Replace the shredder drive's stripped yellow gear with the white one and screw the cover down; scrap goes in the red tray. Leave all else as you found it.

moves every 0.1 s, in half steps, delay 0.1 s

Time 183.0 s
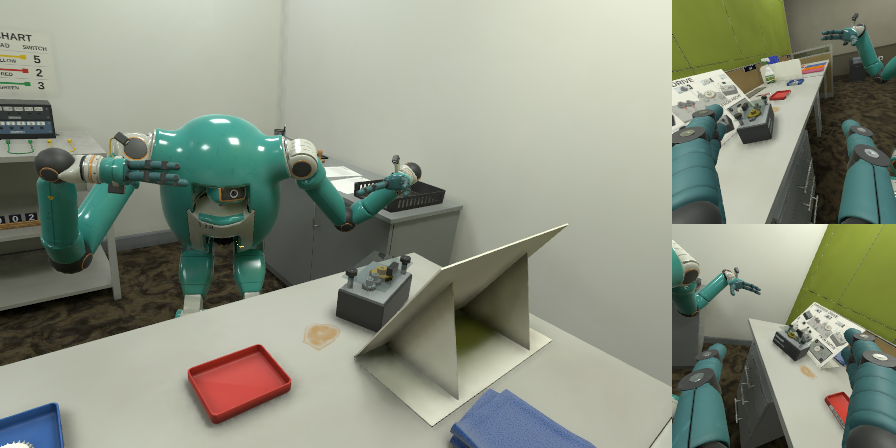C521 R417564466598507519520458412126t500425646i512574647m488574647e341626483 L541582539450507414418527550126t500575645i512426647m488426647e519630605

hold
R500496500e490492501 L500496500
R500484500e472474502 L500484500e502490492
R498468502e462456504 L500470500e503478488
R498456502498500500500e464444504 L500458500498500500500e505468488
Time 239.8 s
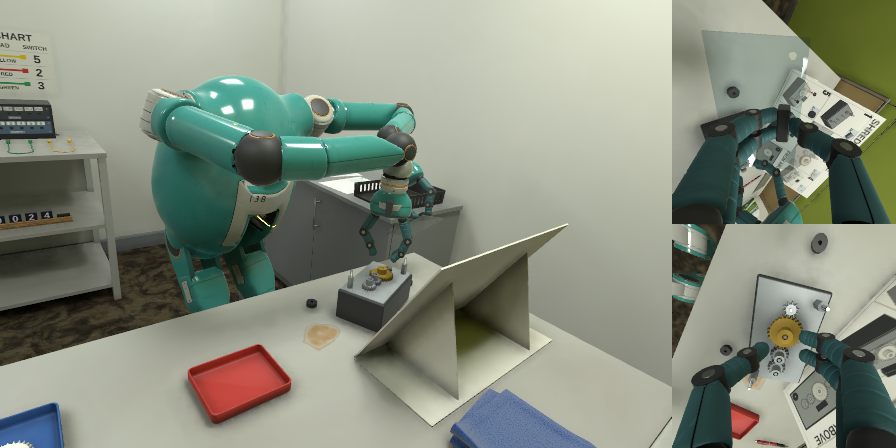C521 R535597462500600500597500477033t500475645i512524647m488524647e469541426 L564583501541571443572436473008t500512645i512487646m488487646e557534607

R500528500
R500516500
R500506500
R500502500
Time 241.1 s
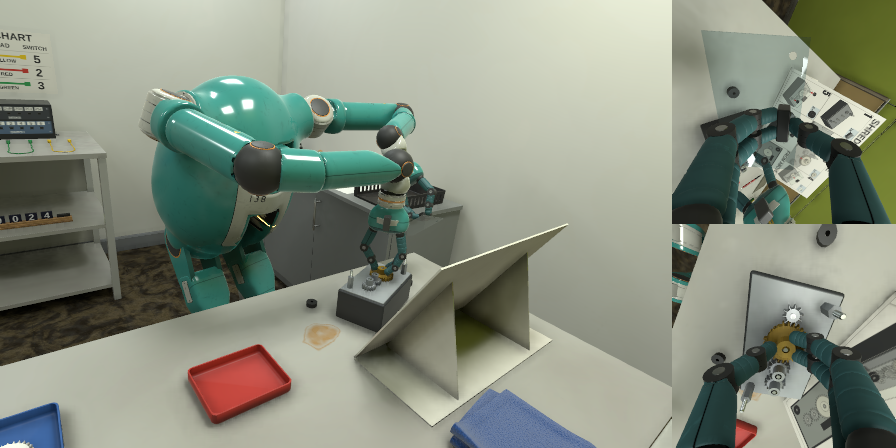C521 R535604462500600500597500477014t500484645i512514647m488516647e469545426 L564583501541571443572436473008t500512645i512487646m488487646e557534607

Rt500514494i500491496m500489496
Rt500511496i500493498m500490497
Rt500508497i500495498m500492497
hold
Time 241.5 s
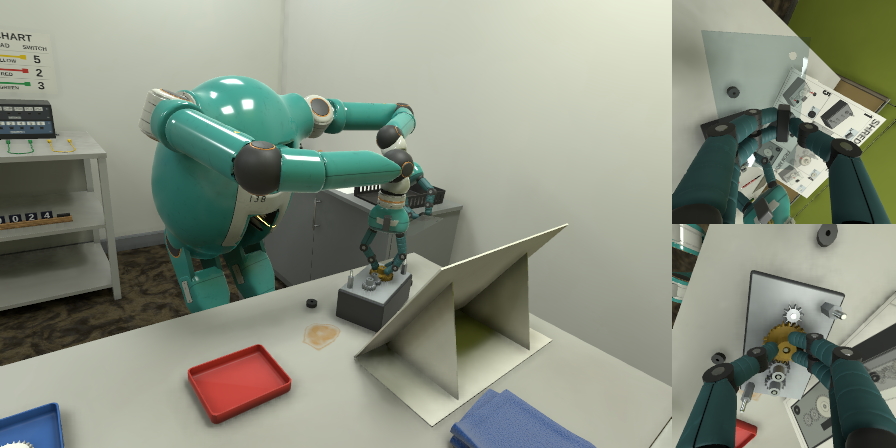C521 R535604462500600500597500477011t500485644i512513646m488515646e469545426 L564583501541571443572436473008t500512645i512487646m488487646e557534607

hold
R500486500i500495498
R500472500
R500464500
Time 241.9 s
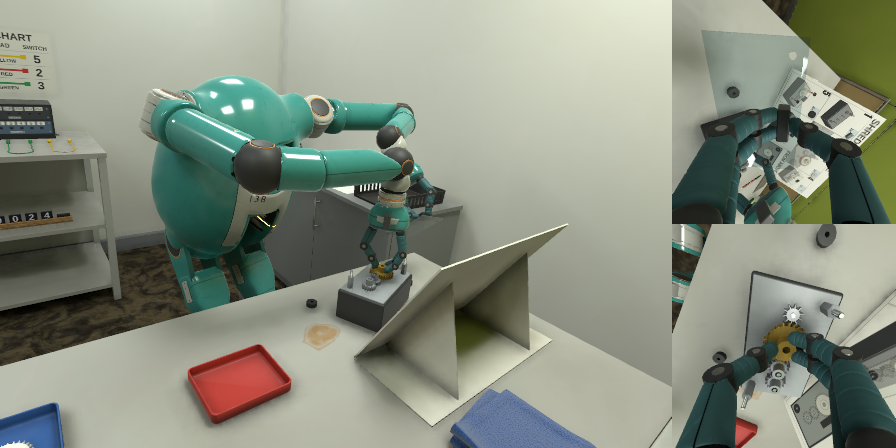C521 R535602462500600500597500477012t500485644i512513646m488515646e469544426 L564583501541571443572436473008t500512645i512487646m488487646e557534607

R498460498500502500500
R485452485500508500500
R470448470500516500500
R451462449502520502500
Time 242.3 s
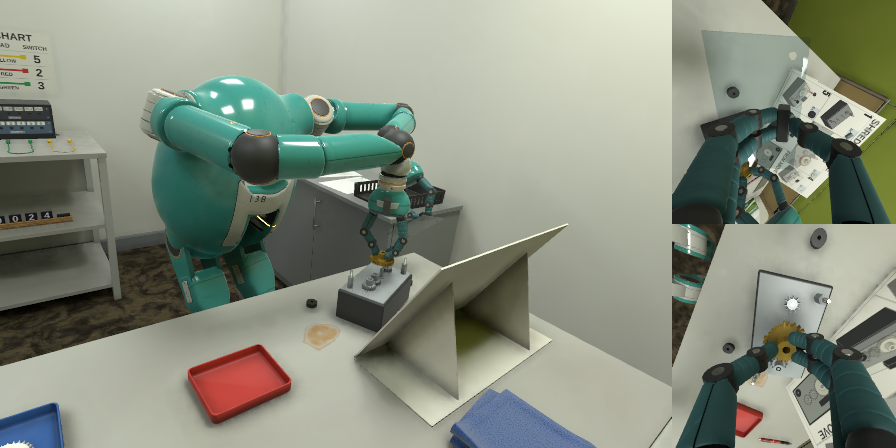C521 R533592459500600499596499473012t500485644i512513646m488515646e468539424 L564583501541571442572436473008t500512645i512487646m488487646e557534607

R436480433502520502500
R426496426500520500500
R426502424500520500500 L500498500500500498500
R426508424500520502500
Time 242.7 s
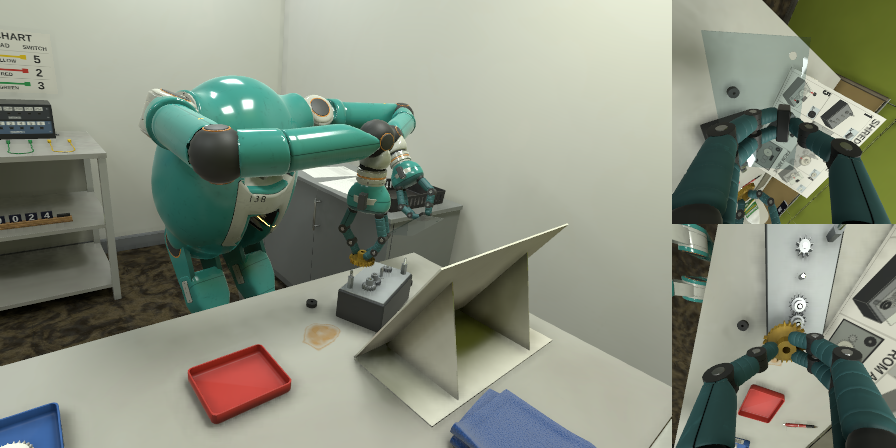C521 R519589445501600500591499458012t500485644i512513646m488515646e455537413 L564583501541571442572436473008t500512645i512487646m488487646e557534607

R426514424500520502500 L500500500
R426522426500518500500
R426528426500518500500
R430532428500520502500e415498479
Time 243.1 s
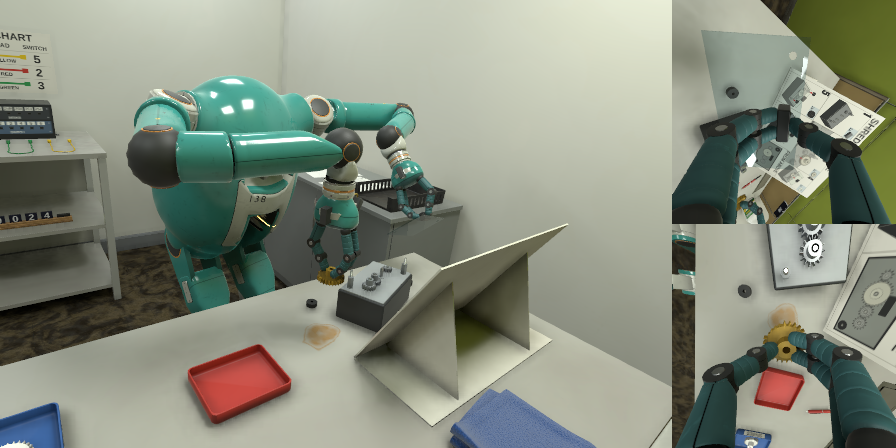C521 R503592428501600500584499446012t500485644i512513646m488515646e435538403 L564583501542570442571435473008t500512645i512487646m488487646e557534607

R430536430500520502500e417496484
R430540430500518502500
R430544428500518500500
R430540428500520500500
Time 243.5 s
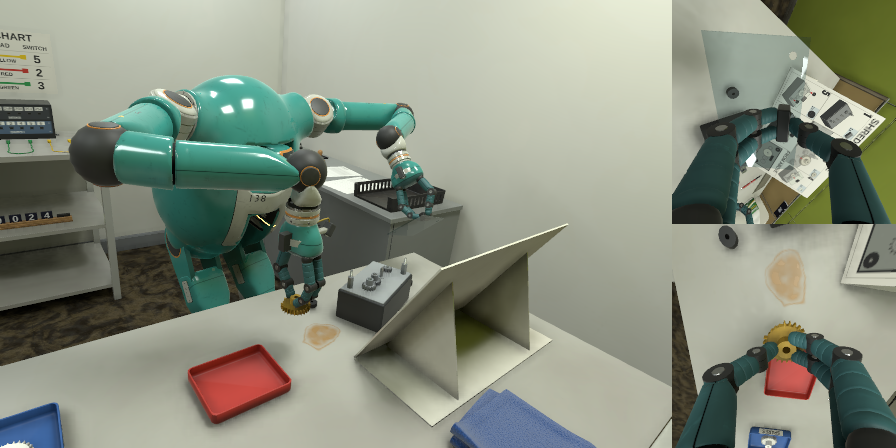C521 R487601413500600500575501434012t500485644i512513646m488515646e416538399 L564583501542570442571435473008t500512645i512487646m488487646e557534607

R430540430500520500500
R434540433498520500500
R439540437498520500500
R453538452500514500500
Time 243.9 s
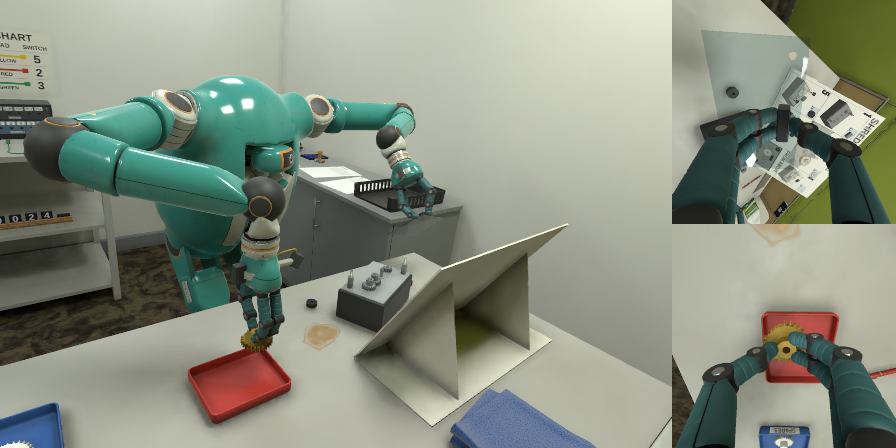C521 R473609398500600500564500423012t500485644i512513646m488515646e401538399 L564583501542570442571435473008t500512645i512487646m488487646e557534607

R470532470500508500500
R485518485
R496506496
hold
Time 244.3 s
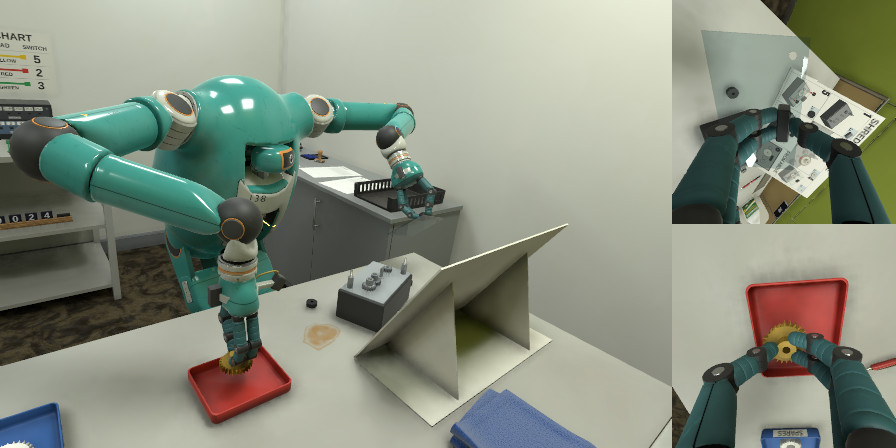C521 R467615392500600500560500420012t500485644i512513646m488515646e395538400 L564583501542570442571435473008t500512645i512487646m488487646e557534607

hold
R500514500
R500526500
R500528500t500509497i500496499
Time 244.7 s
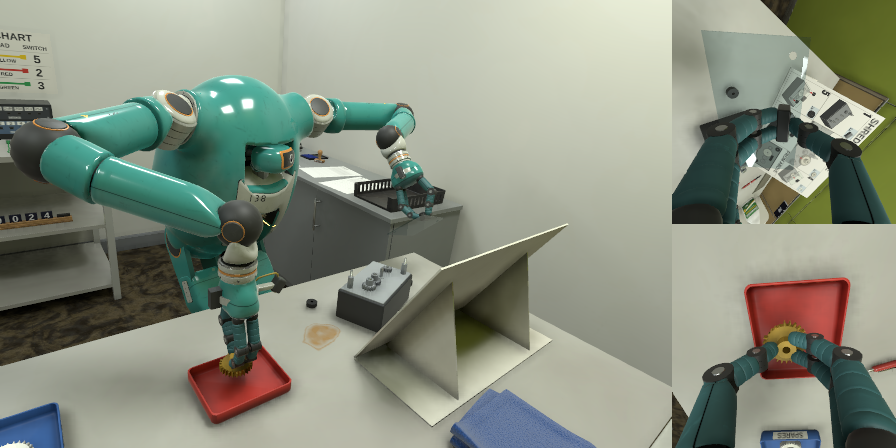C521 R467617392500600500560500420012t500485644i512513646m488515646e395539400 L564583501542570442571435473008t500512645i512487646m488487646e557534607

R500520500
R500516500
R500514500
hold
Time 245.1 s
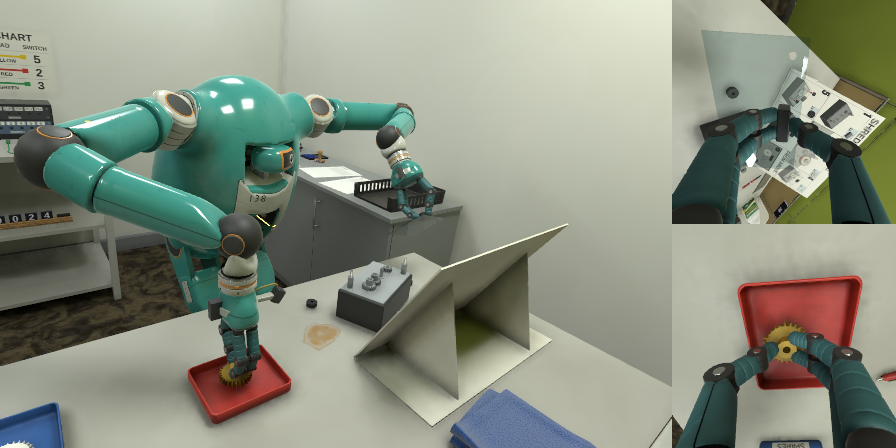C521 R467621392500600500560500420012t500486645i512513646m488515646e396541400 L564583501542570442571435473008t500512645i512487646m488487646e557534607

Rt500509496i500494498m500490496
Rt500510496m500490497
hold
Rt500508497i500496499m500493498
Rt500503499i500499500m500497499
R500498500t500499500i500501500m500501500
R500494500t500498500i500502500m500502500
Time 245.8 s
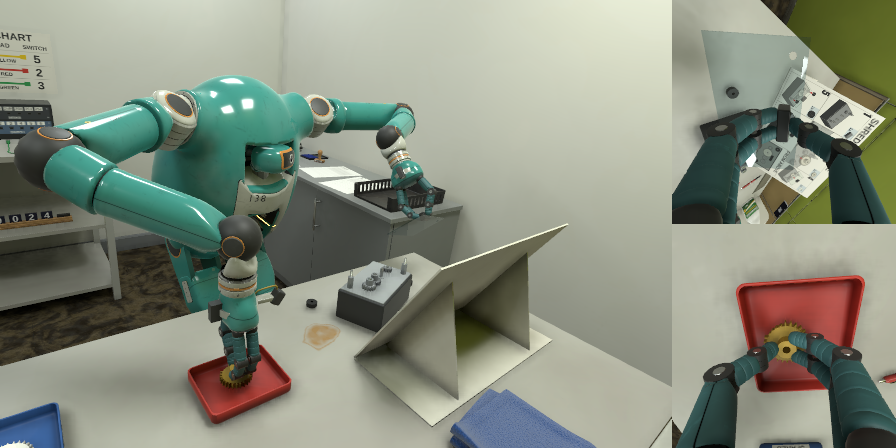C521 R467622392500600500560500420012t500485645i512513646m488515646e396542400 L564583501542570442571435473008t500512645i512487646m488487646e557534607

R500488500t500497500i500503500m500503500
R500474500t500496500i500505500m500504500
R498462498500504500500t500493500i500509500m500508500
R479460487500512500500t500494500m500505500 Lt500485493m500515494
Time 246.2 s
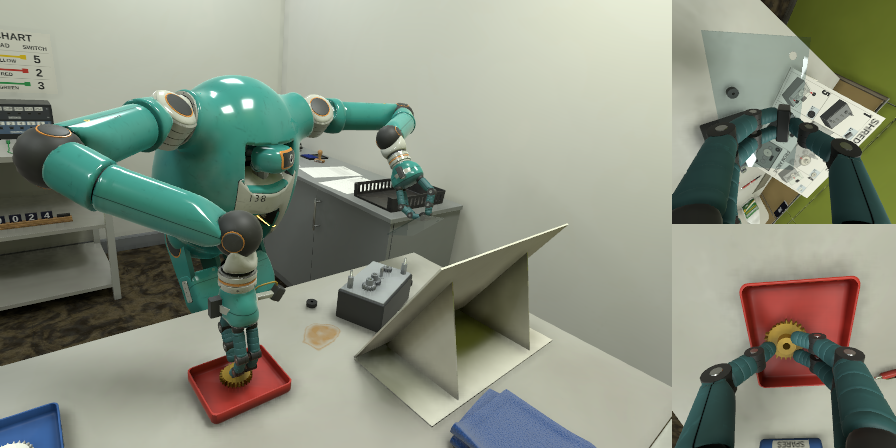C521 R467619392500600500560500420019t500482645i512516646m488518647e396540400 L564583501542570442571435473008t500512645i512487646m488487646e557534607

R458464472500518500500t500495500
R436472459502524500500m500501500
R423478452500530500500
R415482447500532500500
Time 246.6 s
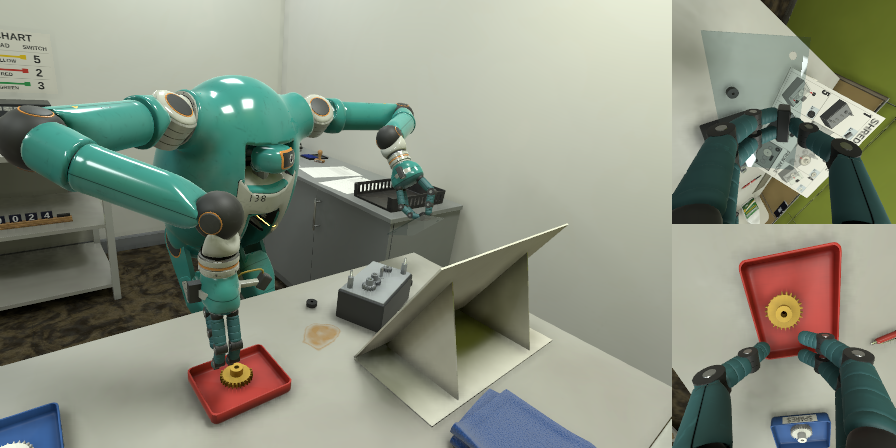C521 R459611387500600500549500413031t500475645i512524646m488523647e388534401 L564583501542570442571435473008t500512645i512487646m488487646e557534607

R413482445500532500500
R413486445500532500500
R413488445500532500500
R413492447500528500500
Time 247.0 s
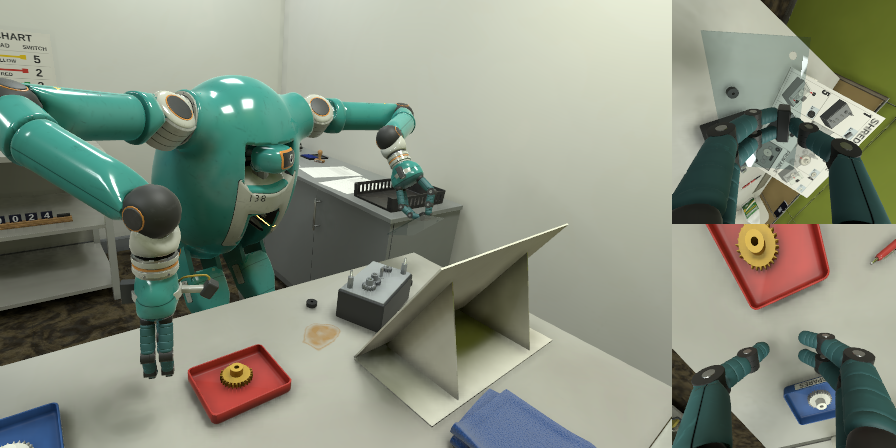C521 R440608375500600500527500404032t500475645i512524646m488524647e377526406 L564583501542570442571435473008t500512645i512487646m488487646e557534607

R413496445500526500500
R415502445500526500500
R413506445500528500500
R413510447498530500500
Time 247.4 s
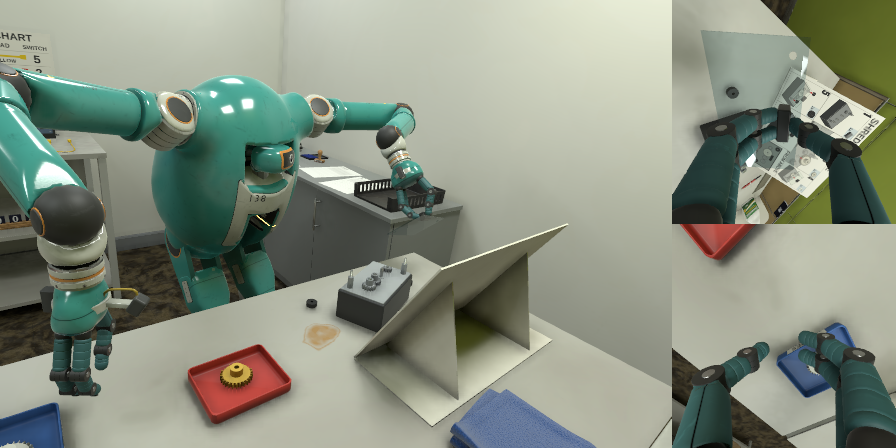C521 R422607362500600501506501400032t500475645i512524646m488524647e371521409 L564583501542570442571435473008t500512645i512487646m488487646e557534607

R419514452498528500500
R438512461500522500500
R461510474500514502500
R479506487500508502500
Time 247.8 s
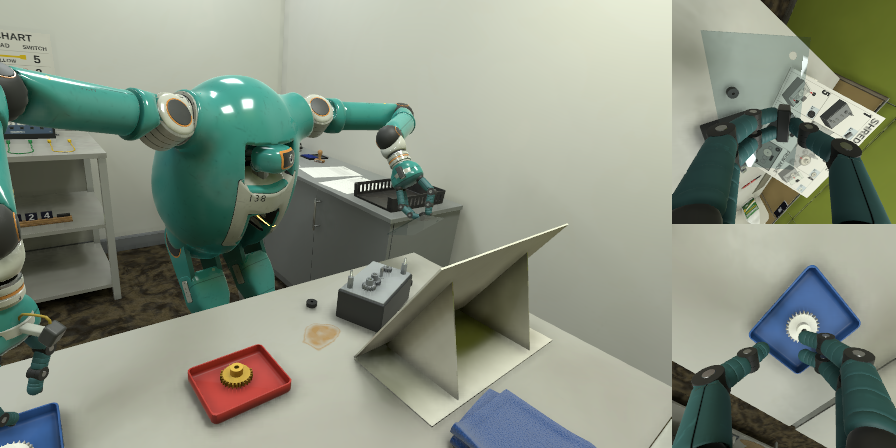C521 R405609352501600500486501401032t500475645i512524646m488524647e369521410 L564583501542570442571435473008t500512645i512487646m488487646e557534607

R492502494
hold
hold
R500500500
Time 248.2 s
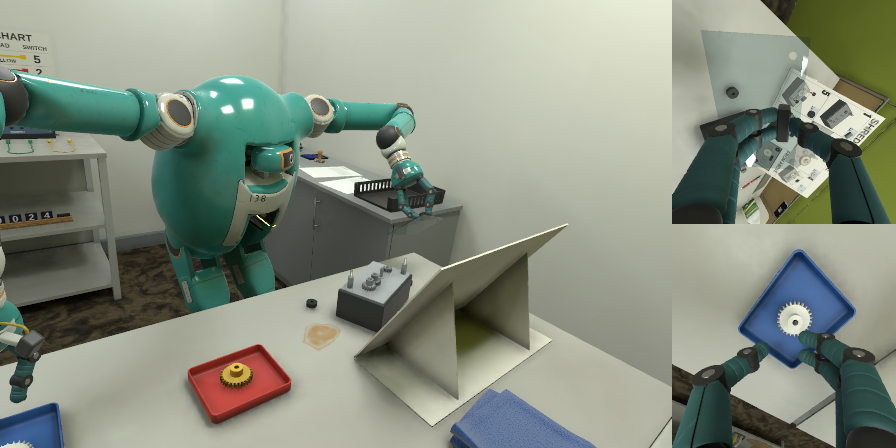C521 R402610350500600501482501402032t500475645i512524646m488524647e370522410 L564583501542570442571435473008t500512645i512487646m488487646e557534607

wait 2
R507512490
R517526479498500500500e521528483
R517540479e525530483
R511546483
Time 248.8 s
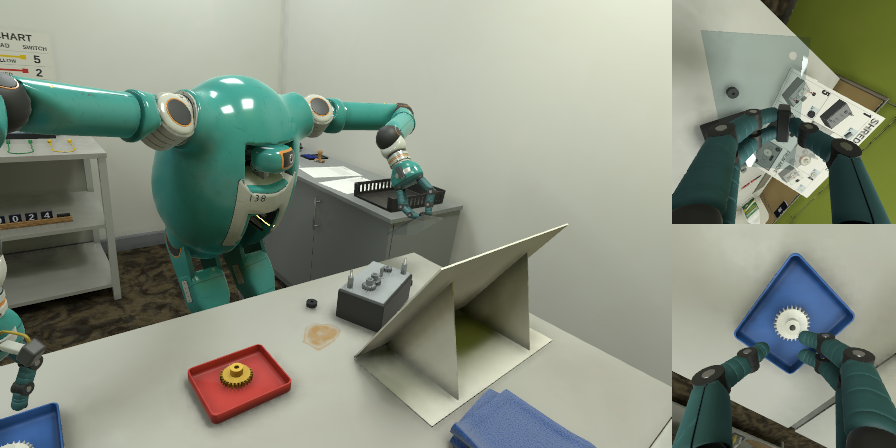C521 R404613348500600500482500402032t500475645i512524646m488524647e372525408 L564583501542570442571435473008t500512645i512487646m488487646e557534607

R506540494
R500526498
R500514500
R500508500
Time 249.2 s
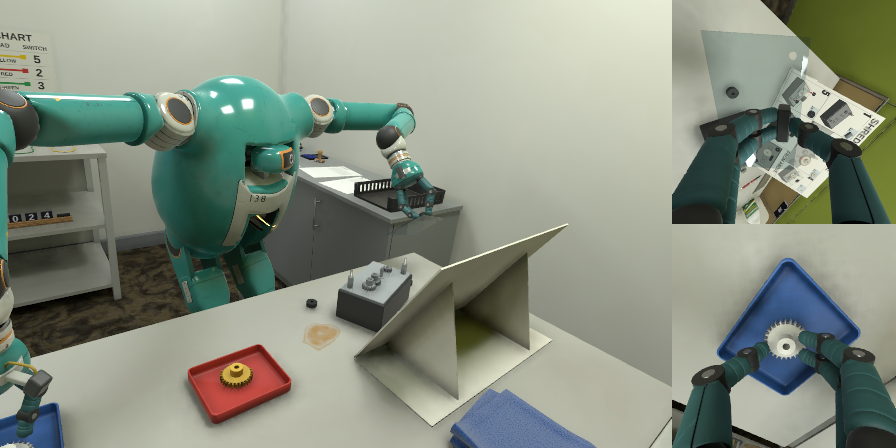C521 R405621346500600500482500402032t500475645i512524646m488524647e375530406 L564583501542570442571435473008t500512645i512487646m488487646e557534607

hold
hold
hold
Rt500508500i500492500m500492500
Rt500511500i500489500m500488500
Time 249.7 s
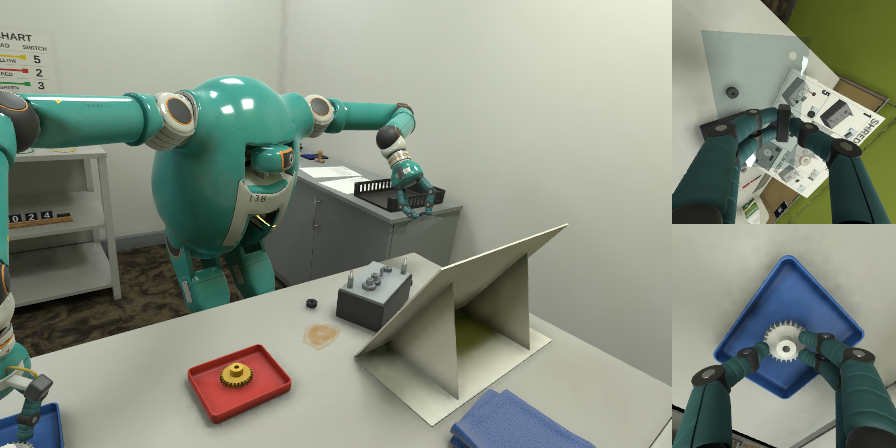C521 R405622346500600500482500402032t500475645i512524646m488524647e375531406 L564583501542570442571435473008t500512645i512487646m488487646e557534607

Rt500511500i500489500
Rt500503499i500497499m500497499
Rt500507497i500495498m500494497
Rt500513494i500492496m500490495
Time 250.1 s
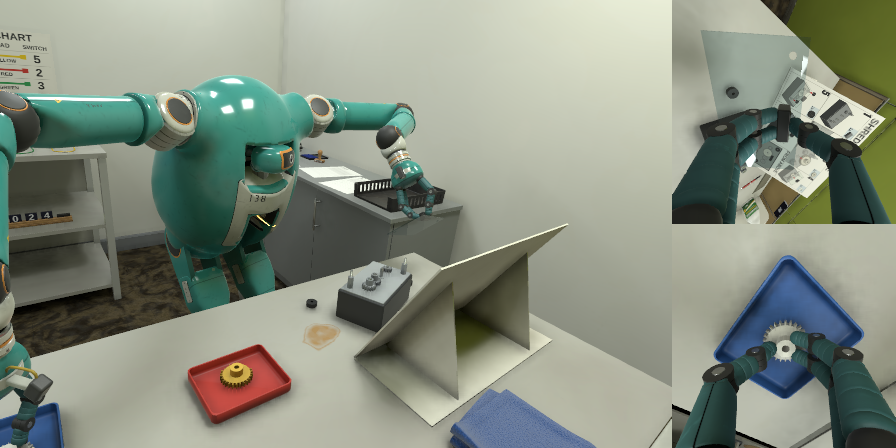C521 R405622346500600500482500402015t500483645i512515646m488516647e375531406 L564583501542570442571435473008t500512645i512487646m488487646e557534607

Rt500513494i500491496
Rt500513495i500490497m500489496
Rt500511496i500493498m500490497
Rt500508497i500495498m500492497
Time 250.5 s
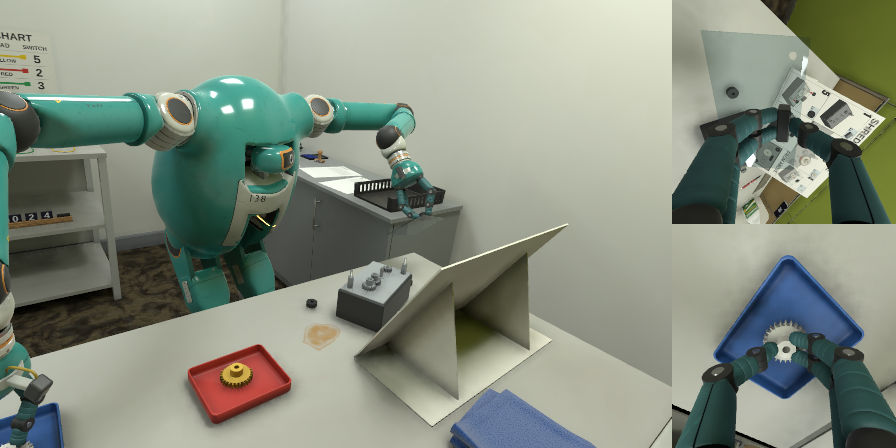C521 R405622346500600500482500402012t500485644i512514646m488515646e375531406 L564583501542570442571435473008t500512645i512487646m488487646e557534607

hold
R500488500i500494498
R500468500
R513454511500494500500
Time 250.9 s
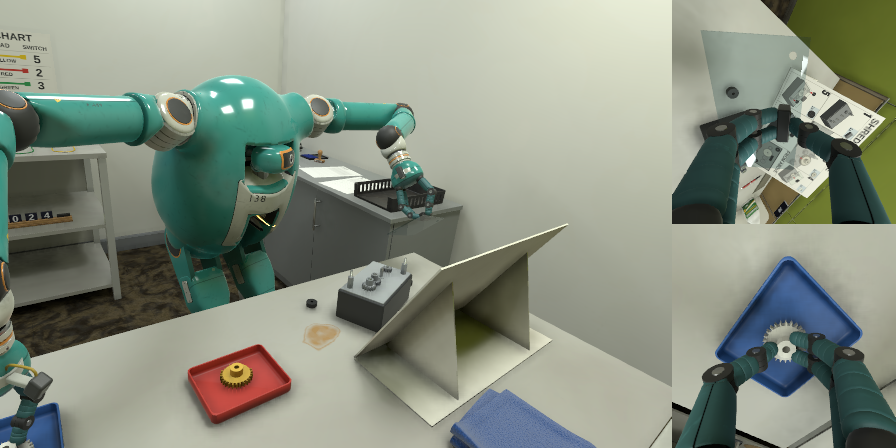C521 R405620346500600500482500402013t500485645i512514646m488515646e375531406 L564583501542570442571435473008t500512645i512487646m488487646e557534607

R534452530500486500500
R555458547500480500500
R571468562500476500500
R578478570502476502500
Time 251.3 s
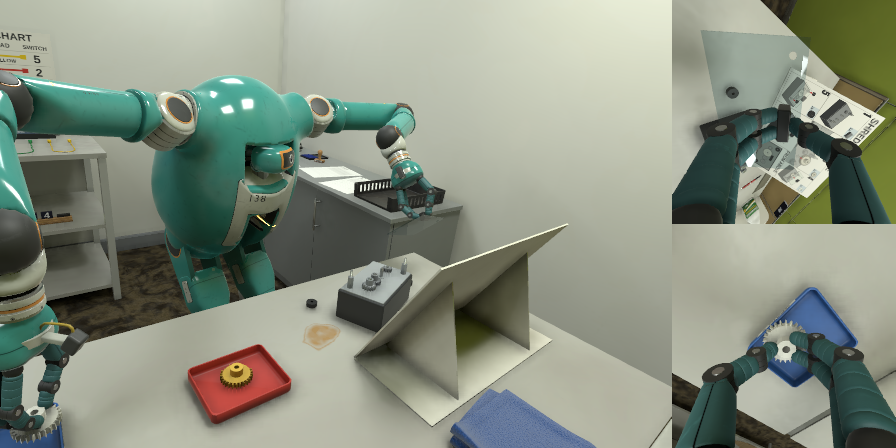C521 R414611353500600499494499400013t500485645i512514646m488515646e372524408 L564583501542570442571435473008t500512645i512487646m488487646e557534607

R582480570502476500500
R582482572502476500500
R582482572500476500500
R582482572500476500500
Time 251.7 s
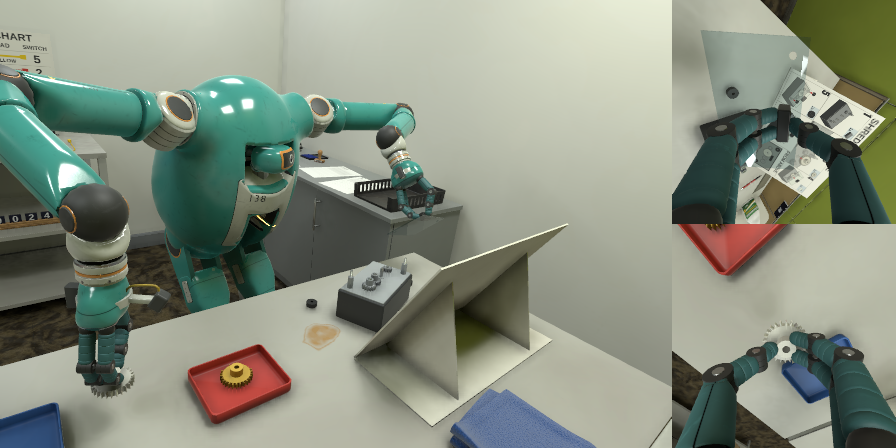C521 R431606369500600499512499401013t500485645i512514646m488515646e373522408 L564583501542570442571435473008t500512645i512487646m488487646e557534607

R582480572502476500500
R582482572502476500500e535514482
R582482570502476500500e545514480
R582480572502476500500
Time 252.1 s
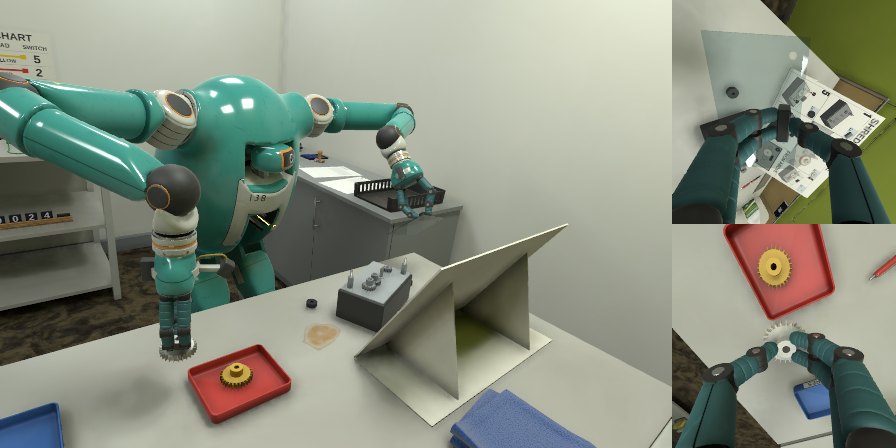C521 R449602385500600499530499405013t500485645i512514646m488515646e378524405 L564583501542570442571435473008t500512645i512487646m488487646e557534607

R580482574502476500500
R582476570500476498500
R582482572500476500500
R582482572500476500500 Li500515494m500515493
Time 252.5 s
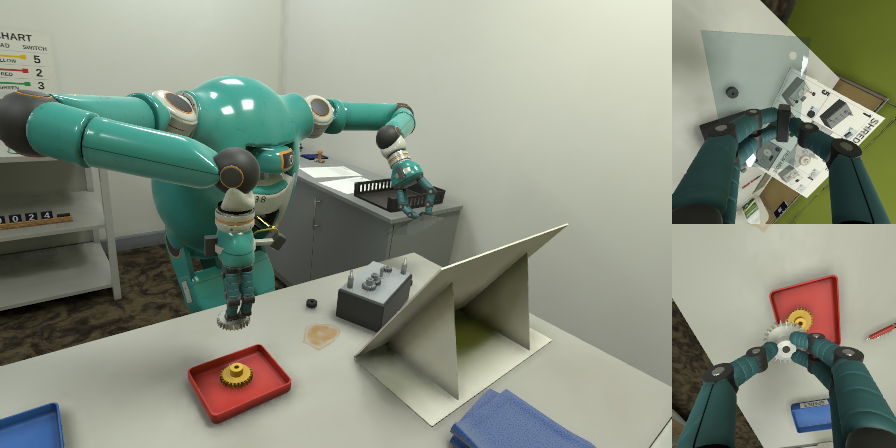C521 R467598400500600500547500412013t500485645i512514646m488515646e391529401 L564583501542570442571435473008t500512645i512487646m488487646e558534607

R584480572500476500500
R580482570502476500500
R580482572502476500500
R582482574500476500500e599508509
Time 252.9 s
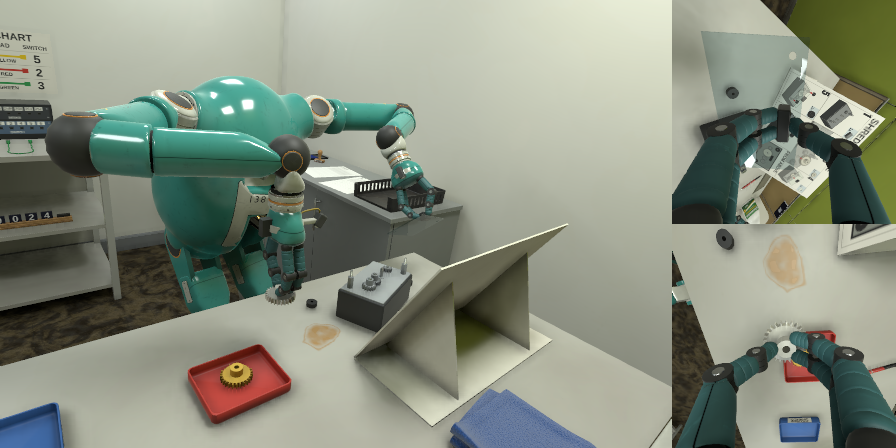C521 R484594416500600500562500422013t500485645i512514646m488515646e409535399 L564583501542570443571435473008t500512645i512487646m488487646e558534607

R582482572500476500500e597502515
R582482572500476500500
R580488572500476500500
R582488574500476498500
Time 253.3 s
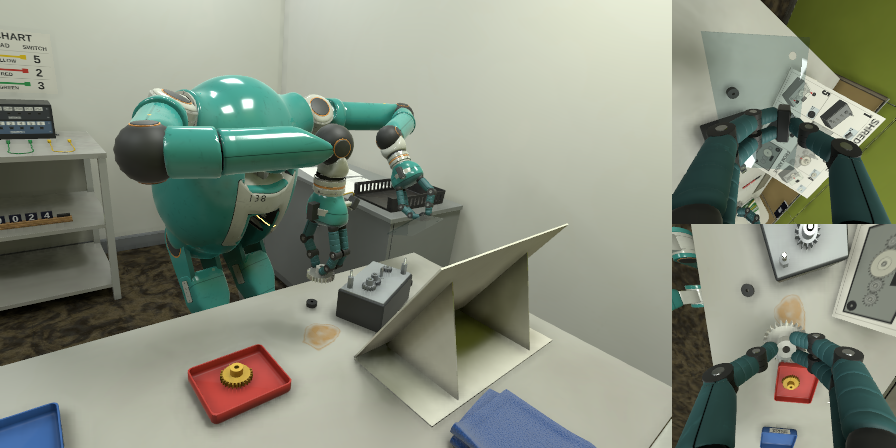C521 R502590432499600500576500434013t500485645i512514646m488515646e431536402 L564583501542570443571435473008t500512645i512487646m488487646e557534607

R580490572500476498500
R582492574500476500500
R582494574500476500500
R578498570500476498500
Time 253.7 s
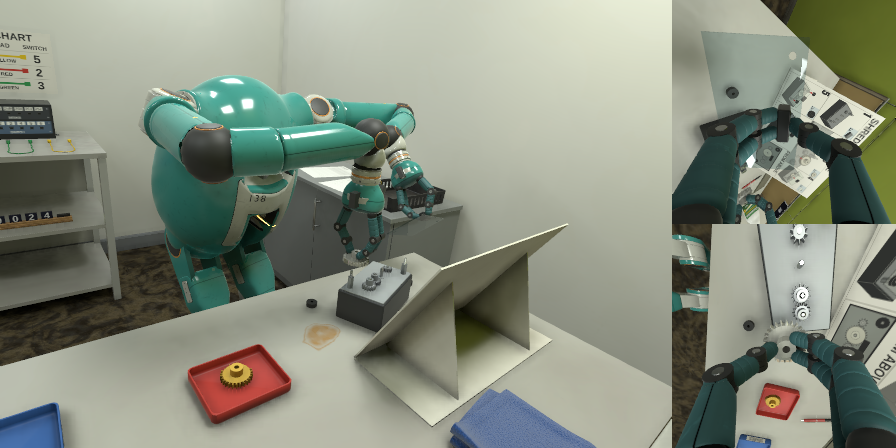C521 R520588448499600500586500449013t500485645i512514646m488515646e452537411 L564583501542570443571435473008t500512645i512487646m488487646e557534607

R574504564500476498500t500510496i500493498m500491497
R557512551500478498500t500509497
R534522532500486498500
R515522513i500494498
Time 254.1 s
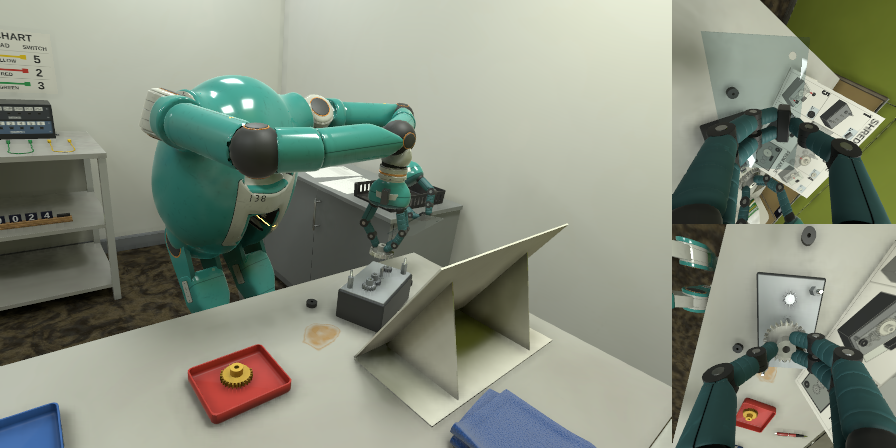C521 R534589461500600500593500464013t500485645i512514646m488515646e468537424 L564583501542570442571435473008t500512645i512487646m488487646e557534607

R506514504500498500500m500492498
hold
hold
R500500500
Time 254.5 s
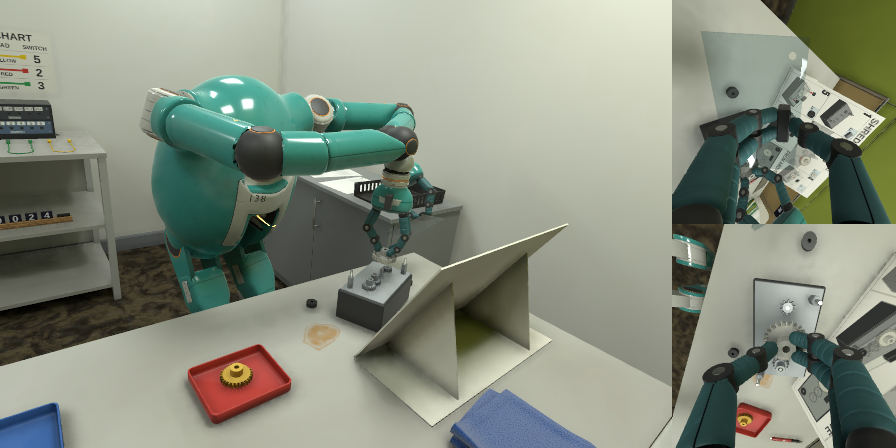C521 R535592462500600500594500466013t500485645i512514646m488515647e470538426 L564583501542570442571435473008t500512645i512487646m488487646e557534607

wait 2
R500502500
R500506500498498500500
R498510500498496500500
R498512500498496500500
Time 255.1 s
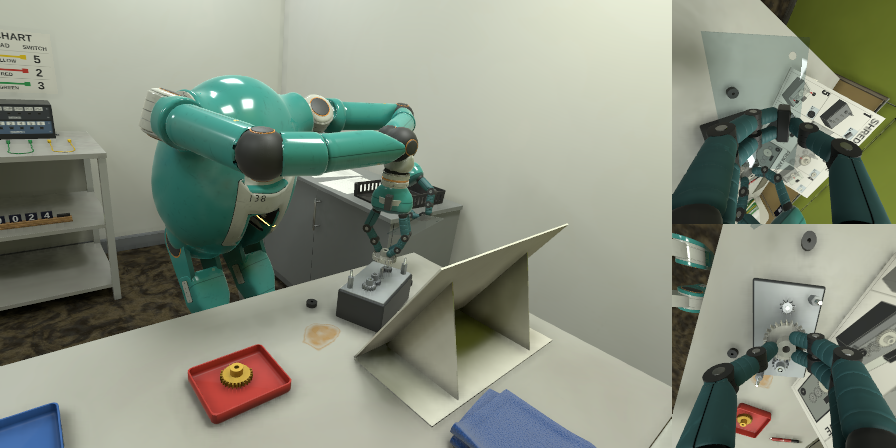C521 R535593462500600499594500467013t500485645i512514646m488515647e470539426 L564583501542570442571435473008t500512645i512487646m488487646e557534607

R498512498498496500500
R498510500498496500500
R498510500498498500500
R500512500
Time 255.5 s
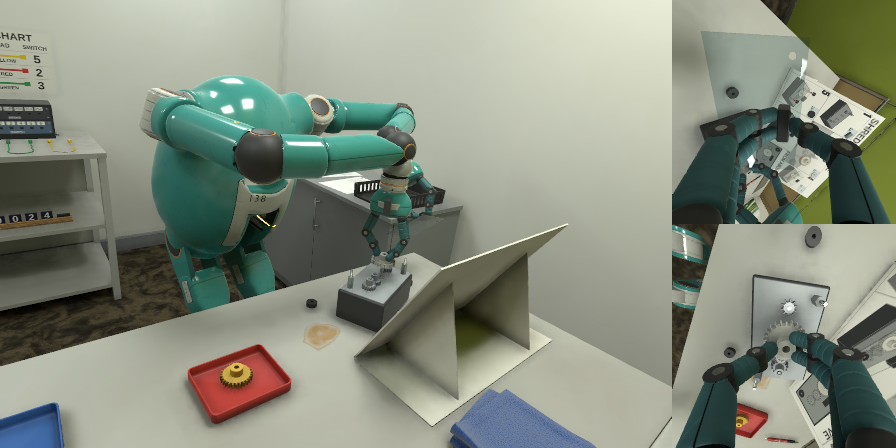C521 R535595462500600498595499469013t500485645i512514646m488515647e470539426 L564583501542570442571435473008t500512645i512487646m488487646e557534607

R500512500
R500510500
R500510500
R500510500
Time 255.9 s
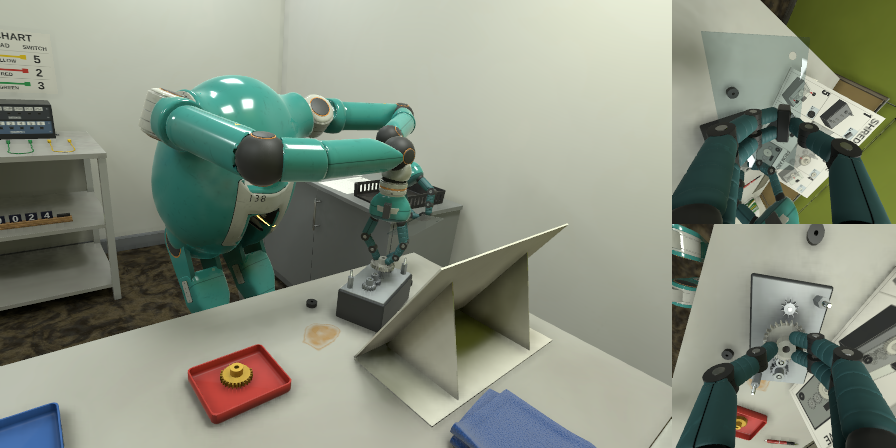C521 R535598462500600497595499469013t500485645i512514646m488515647e470541427 L564583501542570442571435473008t500512645i512487646m488487646e557534607

R500510500
R500512500
R500512500
R500510500
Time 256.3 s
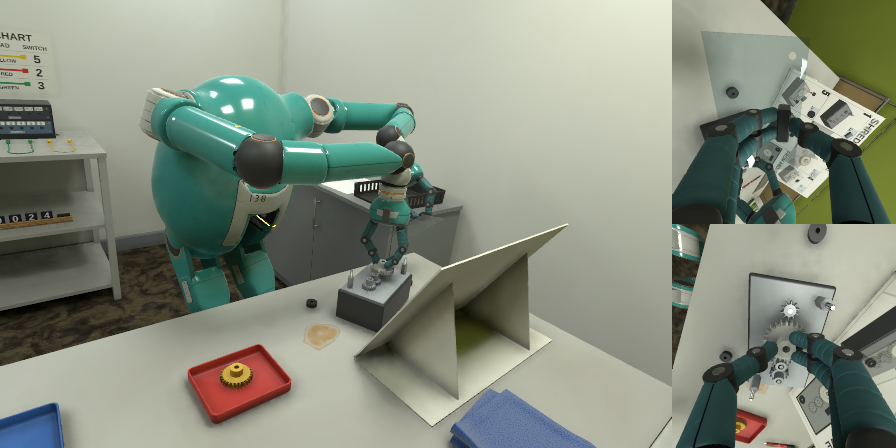C521 R535600462500600497595499469013t500485645i512514646m488515647e470542427 L564583501542570442571435473008t500512645i512487646m488487646e557534607

R500510500
R500512500
R500512500
R500510500
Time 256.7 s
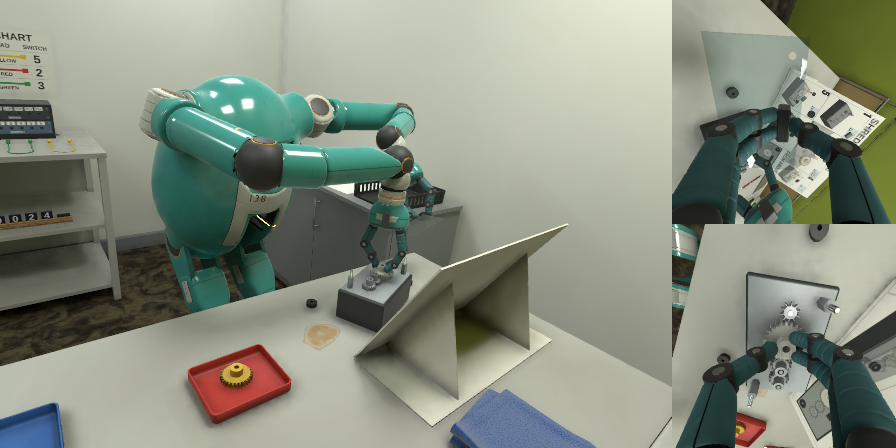C521 R535603462500600497595499469013t500485645i512514646m488515647e470543427 L564583501542570442571435473008t500512645i512487646m488487646e557534607

R500510500
R500510500
R500510500m500491496
R500500500t500512495i500493498m500489496
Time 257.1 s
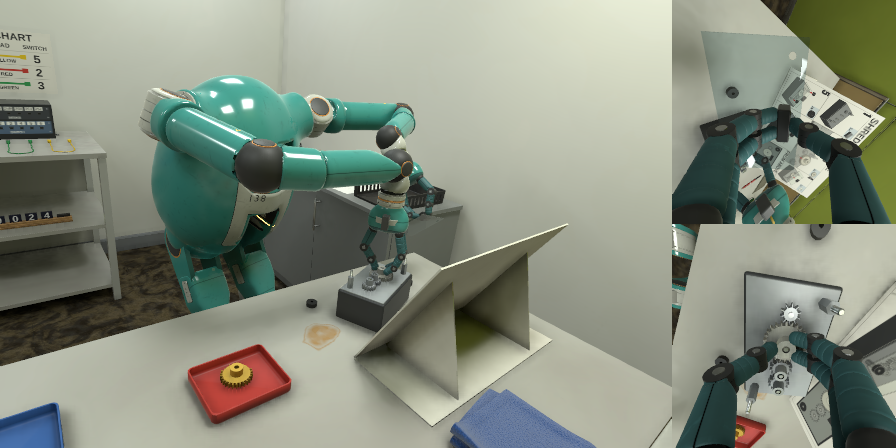C521 R535604462500600497595499469013t500485645i512513646m488515647e470544427 L564583501542570442571435473008t500512645i512487646m488487646e557534607

Rm500489496
hold
Ri500493497
hold
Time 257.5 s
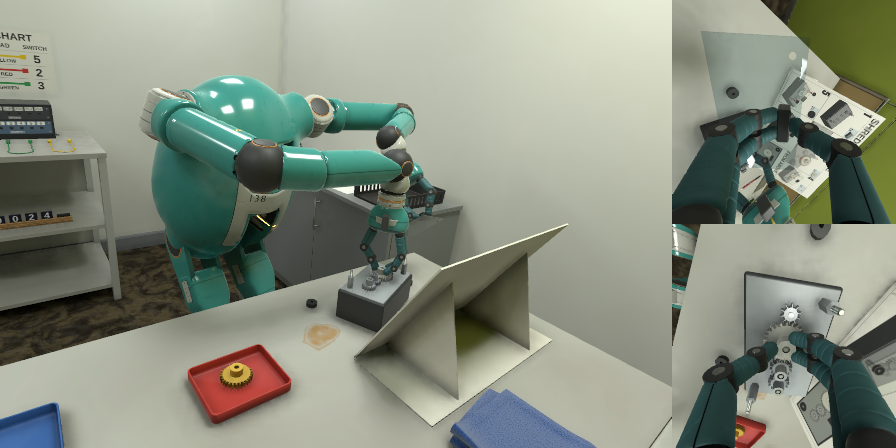C521 R535604462500600497595499469012t500485645i512513646m488515646e470544427 L564583501542570442571435473008t500512645i512487646m488487646e557534607

hold
R500500500t500511496i500494498m500490497
R500498500t500504498i500497499m500496498
R500494500t500499500i500501500m500501500
R500488500t500498500i500502500m500502500
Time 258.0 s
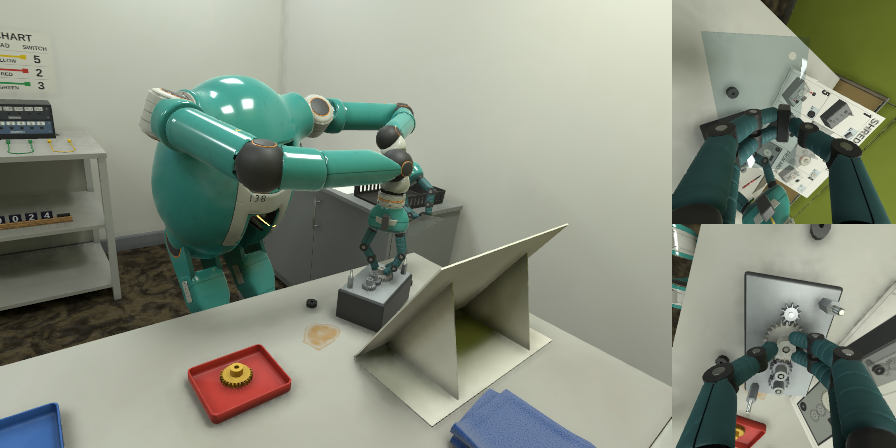C521 R535604462500600497595499469013t500485645i512514646m488515647e470544427 L564583501542570442571435473008t500512645i512487646m488487646e557534607

R500474500t500497500i500503500m500503500 L500498500508500506500
R496462498t500496500i500504500m500504500 L500498496517500513500
R482456495500494492500t500492500i500509500m500508500 L493498476525500519500
R464458492499488484500 L479502453529500520500
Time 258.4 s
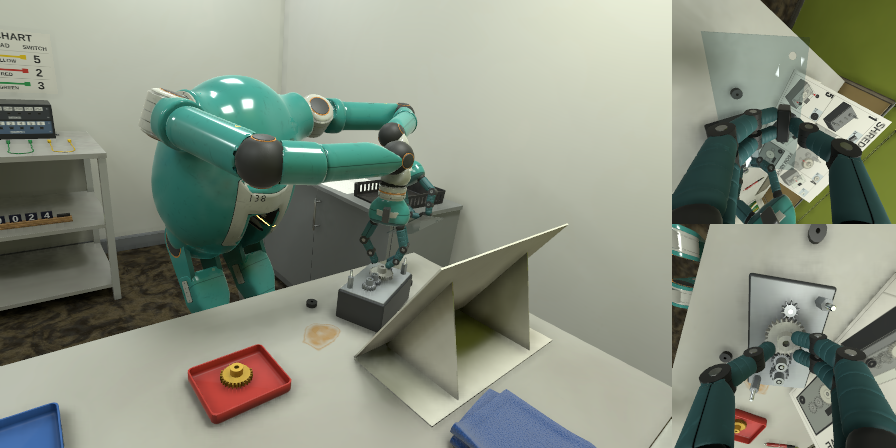C521 R534599462500600497595499469019t500481645i512517646m488518647e469541426 L564583501539575447574440469008t500512645i512487646m488487646e559534605

R437472485497482480500 L466502426531502522500
R415488481497478476500 L457504406533502524500
R405500479497478474500 L452502398535500526500
R401506479494478472500i500501501 L452502398535500526500
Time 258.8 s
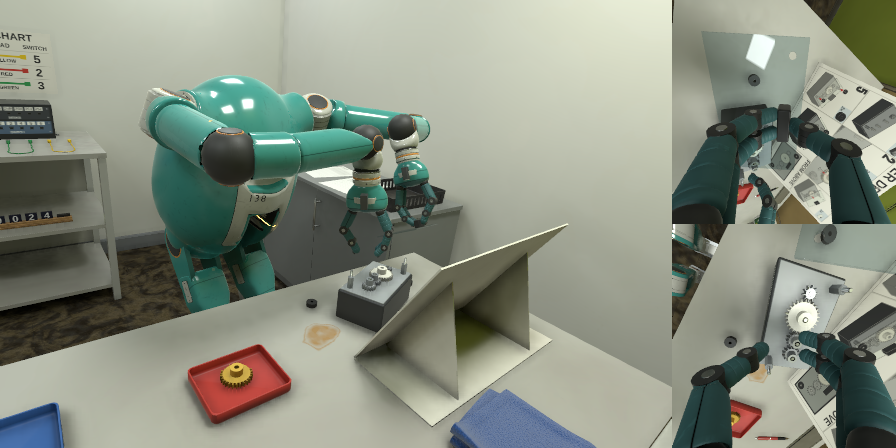C521 R522592459516599496597484482033t500475645i512524646m488525647e455539414 L558584487524591466582462458008t500512645i512487646m488487646e566541578

R403512481492478472500 L453504400533500522500
R409520485493480474500 L453506402531500520500
R431520490493486480500 L455510406525500519500
R456516492495492486500 L462514418519500515500
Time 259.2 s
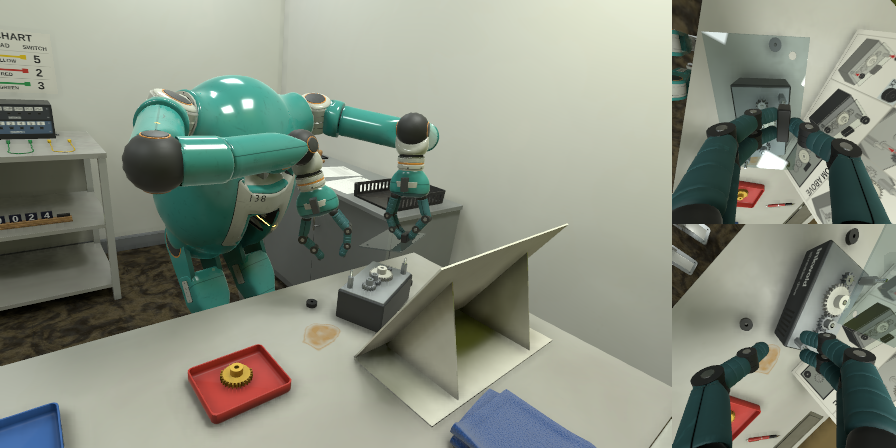C521 R502595454537593495593463498034t500474645i512525647m488525647e430540402 L547585466507599491587489451008t500512645i512487646m488487646e561541542

R476510497498494492500 L475522445510500507500
R490504499500496496500 L488526471502500502500
R498502500 L497520488
L500510494
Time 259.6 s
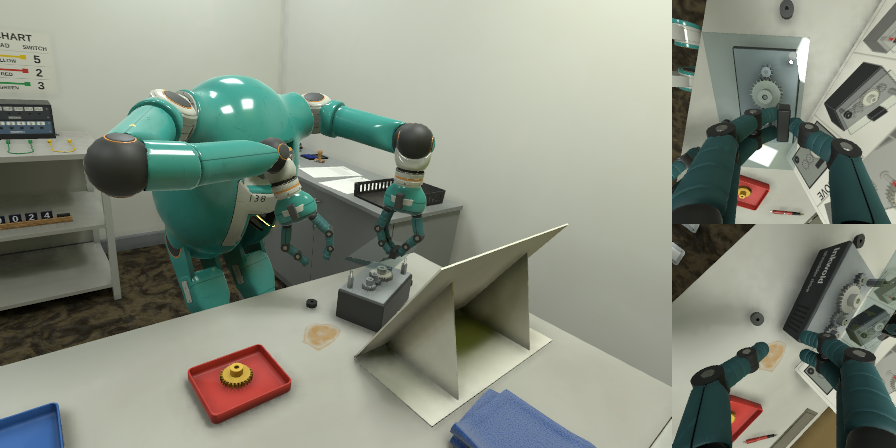C521 R495597453544590495590456504034t500474645i512525647m488525647e421542400 L541590453500600500587500451008t500512645i512487646m488487646e553542526

hold
hold
hold
L500500500
L500504500
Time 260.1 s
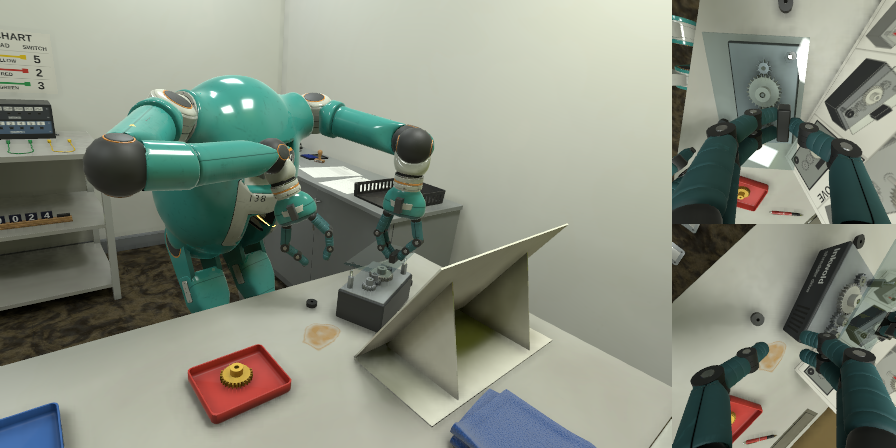C521 R495597453544590495590456504034t500474645i512525647m488525647e420542400 L541591452500600500587500451008t500512645i512487646m488487646e552543525

L498508500502498502500
L498510500
L500510500
L500510500502500500500
